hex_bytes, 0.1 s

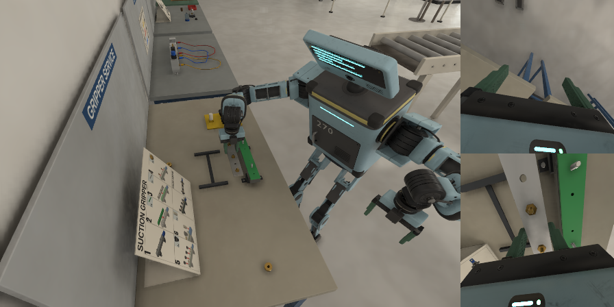R 12 765 794, -1 100 0, 98 1 21, 44. L 511 686 363, 0 100 0, 57 0 -82, 110. Base. Camera 877, 1 70 71, 100 -1 0

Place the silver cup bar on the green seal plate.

7FB9117C1800800800B1C800800800800800800000800800800
